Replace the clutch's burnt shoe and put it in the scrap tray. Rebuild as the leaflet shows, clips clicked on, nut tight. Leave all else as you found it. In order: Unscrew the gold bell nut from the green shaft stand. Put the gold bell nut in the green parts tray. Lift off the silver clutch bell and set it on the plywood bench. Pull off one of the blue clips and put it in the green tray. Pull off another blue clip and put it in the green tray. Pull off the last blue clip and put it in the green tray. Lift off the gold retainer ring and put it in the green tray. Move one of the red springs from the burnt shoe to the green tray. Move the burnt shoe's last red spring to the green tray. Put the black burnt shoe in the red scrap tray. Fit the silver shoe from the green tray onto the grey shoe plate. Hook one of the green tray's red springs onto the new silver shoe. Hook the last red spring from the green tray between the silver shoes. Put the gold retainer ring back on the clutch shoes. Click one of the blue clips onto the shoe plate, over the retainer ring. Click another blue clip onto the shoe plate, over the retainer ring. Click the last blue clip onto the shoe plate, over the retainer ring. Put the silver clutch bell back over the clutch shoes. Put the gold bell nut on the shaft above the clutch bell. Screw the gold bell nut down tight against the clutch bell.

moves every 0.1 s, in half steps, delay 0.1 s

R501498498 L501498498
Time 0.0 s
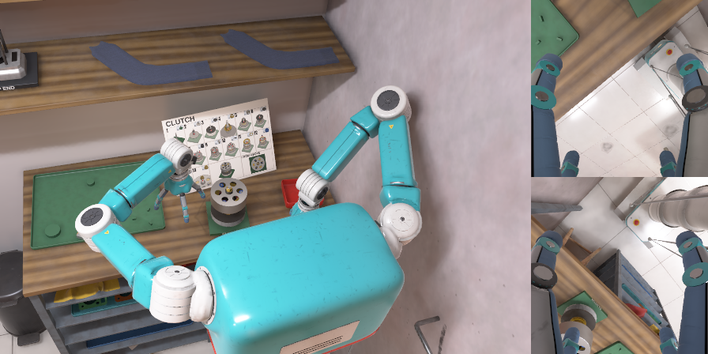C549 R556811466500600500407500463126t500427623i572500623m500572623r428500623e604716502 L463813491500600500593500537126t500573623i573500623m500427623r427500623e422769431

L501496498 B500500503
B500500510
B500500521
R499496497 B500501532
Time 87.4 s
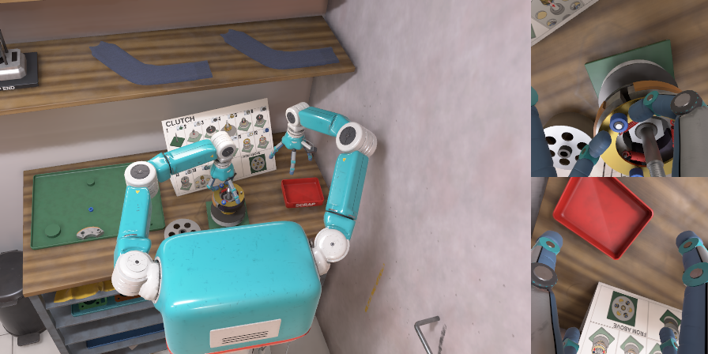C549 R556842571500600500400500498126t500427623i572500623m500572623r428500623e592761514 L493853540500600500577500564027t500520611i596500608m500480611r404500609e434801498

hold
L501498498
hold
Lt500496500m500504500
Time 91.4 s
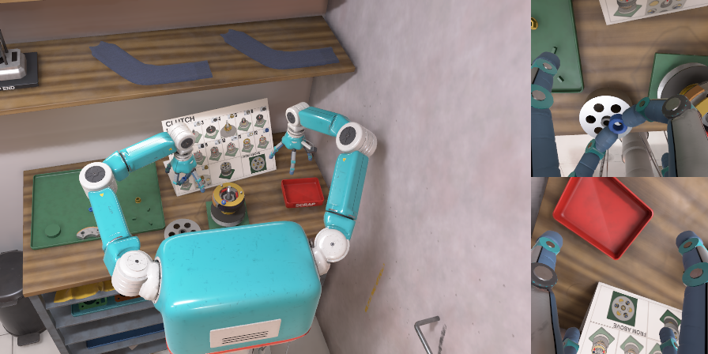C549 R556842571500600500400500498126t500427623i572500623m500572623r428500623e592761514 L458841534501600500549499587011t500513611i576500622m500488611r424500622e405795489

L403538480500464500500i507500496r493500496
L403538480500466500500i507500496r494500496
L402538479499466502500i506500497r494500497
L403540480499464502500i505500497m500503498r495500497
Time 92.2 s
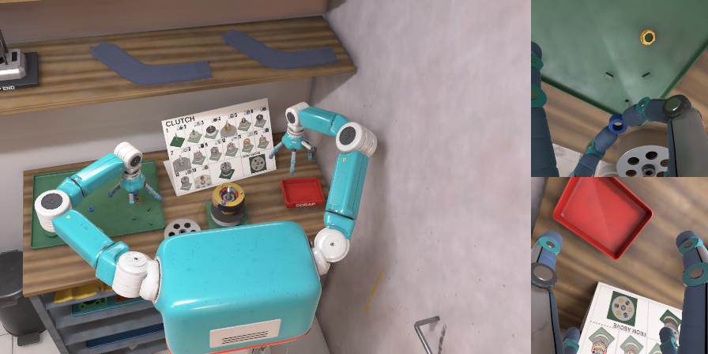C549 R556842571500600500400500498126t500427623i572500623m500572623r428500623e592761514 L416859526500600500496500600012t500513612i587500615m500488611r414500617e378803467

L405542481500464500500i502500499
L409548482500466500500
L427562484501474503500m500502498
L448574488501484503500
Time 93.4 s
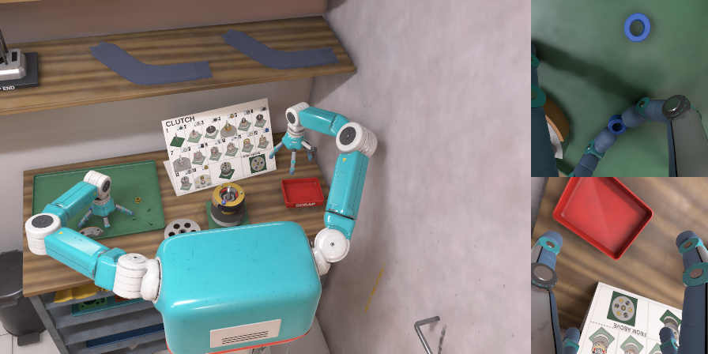C549 R556842571500600500400500498126t500427623i572500623m500572623r428500623e592761514 L390888522500600500466500594012t500513611i591500613m500487611r408500612e371815455

hold
Lt500499500m500501500
Lt500500501i499500500m500501500
Lt500502500i499500500m500499500
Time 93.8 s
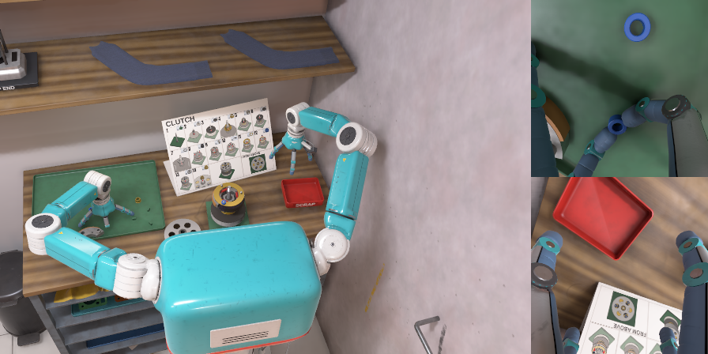C549 R556842571500600500400500498126t500427623i572500623m500572623r428500623e592761514 L390888522500600500466500594012t500513611i591500613m500487611r408500612e371815455

Lt500503500i500500501m500497500
L501500498t500505500i501500500m500496500
Lt500507500i501500500m500493500r499500499
Lt500507500i503500498m500493500r498500498
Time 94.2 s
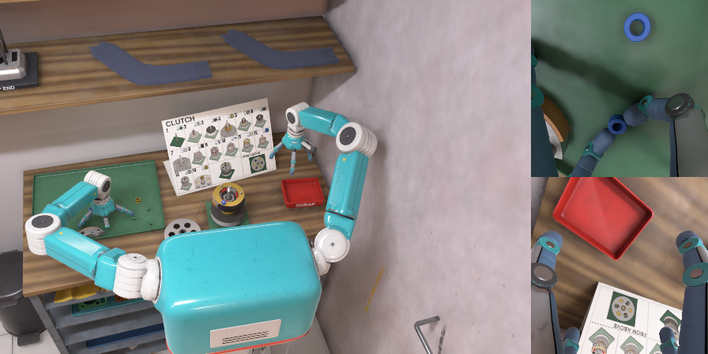C549 R556842571500600500400500498126t500427623i572500623m500572623r428500623e592761514 L390888522500600500466500594018t500516611i592500612m500484611r408500612e371815455

Lt500506500m500493500r497500498
Li503500498r496500496
Lt500503501i503500498
Lt500501501i504500497m500499501r499500499
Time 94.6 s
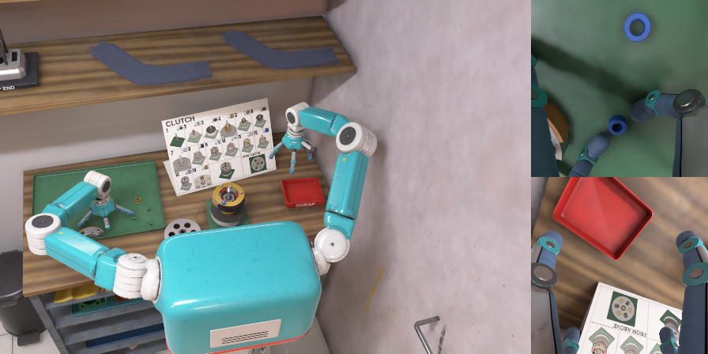C549 R556842571500600500400500498126t500427623i572500623m500572623r428500623e592761514 L390888522500600500466500594030t500522610i594500611m500478610r405500609e371815455

Lt500498500i501500499m500501500r499500499
L501492498i499500501m500502500r501500500
L501484498
L500472500t500499500i498500501r501500500
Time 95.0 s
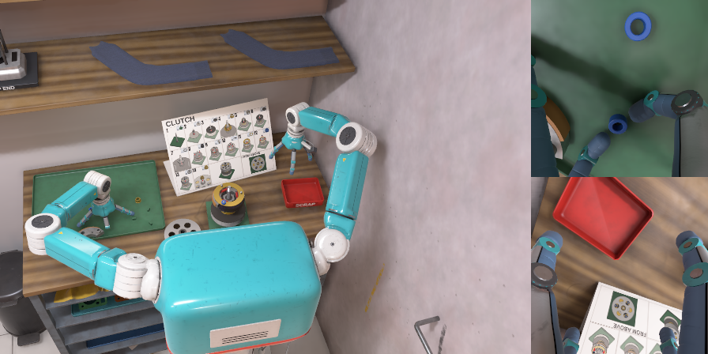C549 R556843571500600500400500498126t500427623i572500623m500572623r428500623e592761514 L390888522500600499466500594028t500520610i594500610m500479610r407500612e371815455

L500462500i499500501
L504448498501506498500t500501501i503500497m500499501r494500495e495470497
L513432499500518500500t500500501i502500499m500502500r495500495
L534420498500536500500i502500498m500500501r497500497
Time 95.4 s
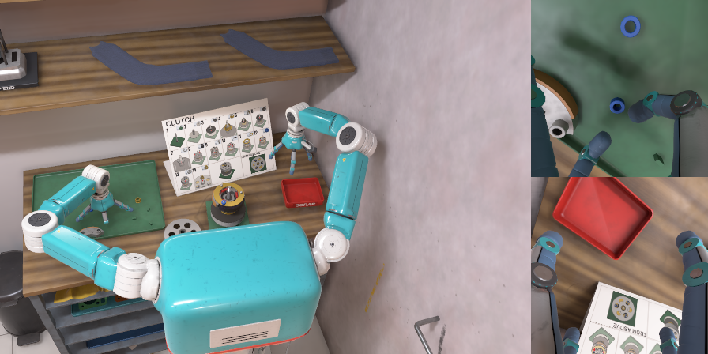C549 R556842571500600500400500498126t500427623i572500623m500572623r428500623e592761514 L390879522500600500469500595027t500520611i595500610m500479611r408500613e370810454

L560420499500552500500i502500498r497500497
L582432498500560500500
L598442499500562500500i501500499r497500498
L605450499500562500500
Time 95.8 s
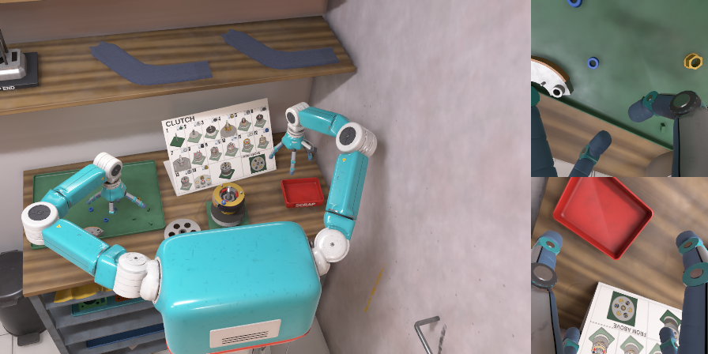C549 R556842571500600500400500498126t500427623i572500623m500572623r428500623e592761514 L405864522500600500508500600027t500520611i596500608m500480611r405500609e371804457

L604454498498562499500
L604454498498564499500
L603454500501562498500
L605452499501562498500
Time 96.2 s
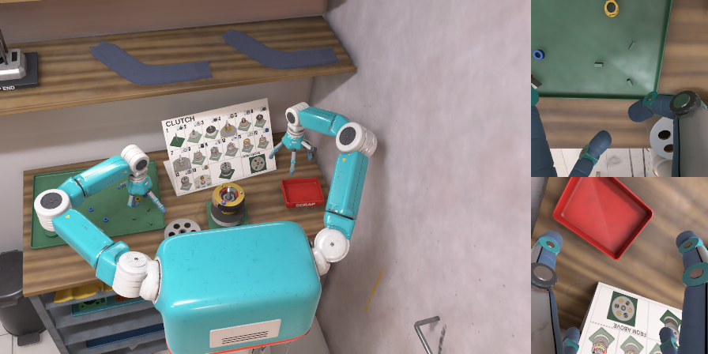C549 R556842571500600500400500498126t500427623i572500623m500572623r428500623e592761514 L427855522500600500553500585027t500520611i596500608m500480611r403500608e378802467

L604452498500562500500
L604454498500562500500
L603456500500562500500e563478553
Re497498501 L603458500500562500500e570476550
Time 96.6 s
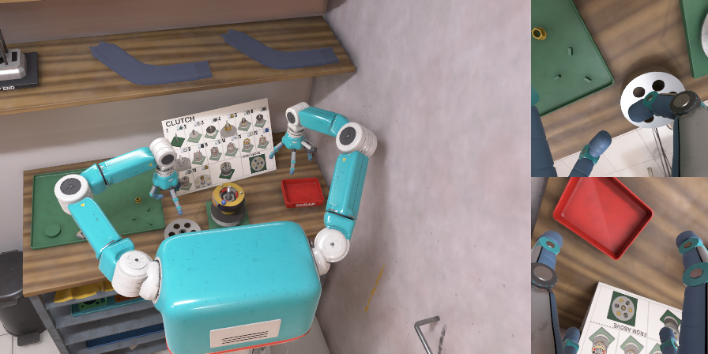C549 R556842571500600500400500498126t500427623i572500623m500572623r428500623e592761514 L450845522500600500586500551027t500520611i596500608m500480611r404500608e389799479

L605458499501562498500
L606468497498562499500
L608478498500562500500
L606490497501560498500
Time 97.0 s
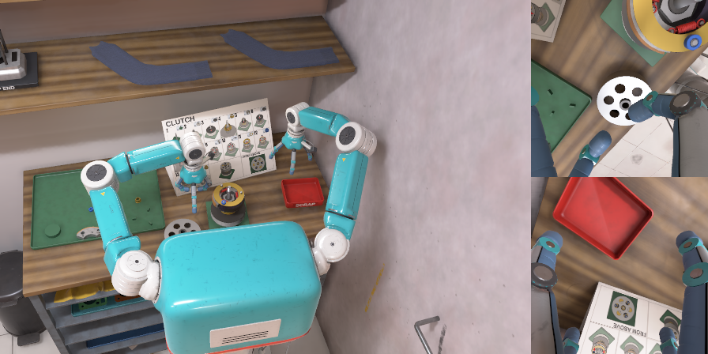C549 R556842571500600500400500498126t500427623i572500623m500572623r428500623e592761514 L473838522500600499600500507027t500520611i596500608m500480611r404500608e406794490

L601496499501556498500
L582502498501544498500
L560508499500528500500
L536510499500516500500
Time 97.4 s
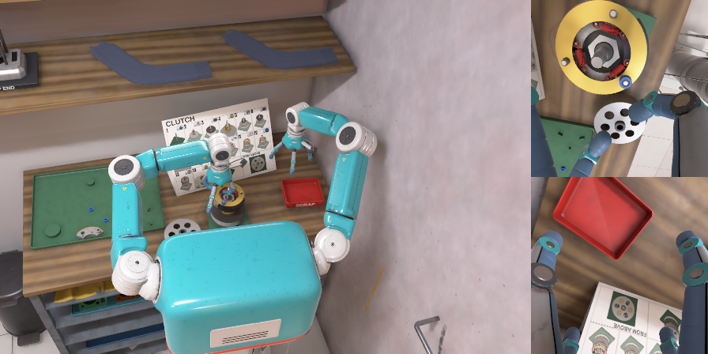C549 R556842571500600500400500498126t500427623i572500623m500572623r428500623e592761514 L493838522500600500595500469027t500520611i596500608m500480611r404500608e424794496

L514504497
hold
hold
hold
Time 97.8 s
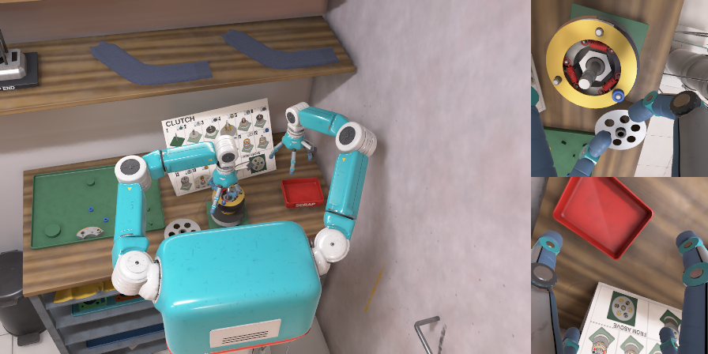C549 R556842571500600500400500498126t500427623i572500623m500572623r428500623e592761514 L496839522500600499594500465027t500520611i596500608m500480611r404500608e429794497

L500516500
L499536502
L498546499
L499544497
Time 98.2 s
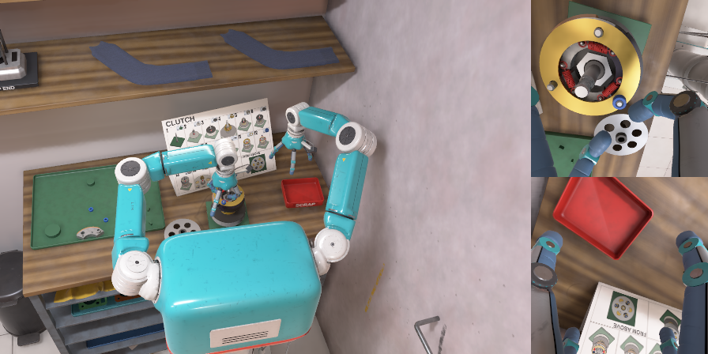C549 R556842571500600500400500498126t500427623i572500623m500572623r428500623e592761514 L496844522500600499594500465027t500520611i596500608m500480611r404500608e428797497

L501536498
L501526498
L499518497
L499512497
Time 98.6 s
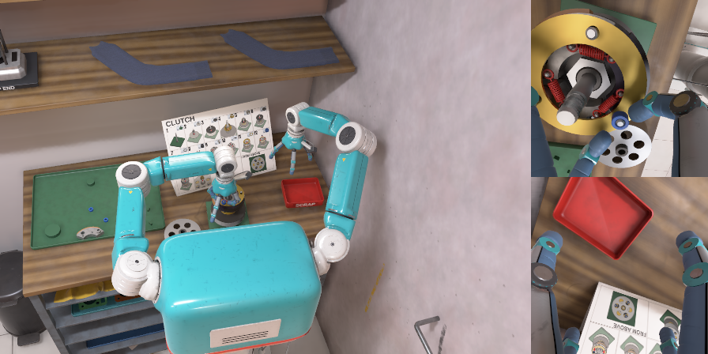C549 R556842571500600500400500498126t500427623i572500623m500572623r428500623e592761514 L496852522500600499594500465027t500520611i596500608m500480611r404500608e428801497

L501504498
L501500498
hold
L501498498500498500500t500501500
hold
